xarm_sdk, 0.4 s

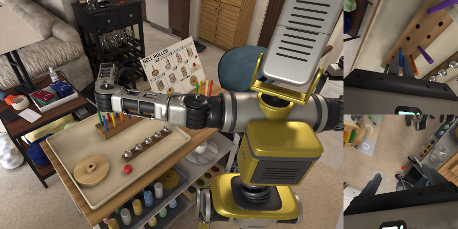R 298 -358 294, 0 0 -100, 0 100 0, 110. L 392 593 117, 0 1 -100, -38 -92 -1, 11. Base. Camera -483 281 858, 74 2 -67, 3 -100 0
right.set_servo_cartesian([297.8, -358.1, 294.0, -180.0, 0.0, -180.0])
right.set_gripper_position(850)
left.set_servo_cartesian([391.8, 592.8, 117.1, -179.7, 0.1, -22.5])
left.set_gripper_position(83)
base.move(0.0, 0.0, 0.0)

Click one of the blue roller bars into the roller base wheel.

right.set_servo_cartesian([297.7, -358.4, 293.9, -180.0, 0.0, -180.0])
left.set_servo_cartesian([393.0, 589.4, 160.9, -180.0, 0.0, -22.5])
left.set_gripper_position(0)
base.move(-0.1, 0.0, 0.0)
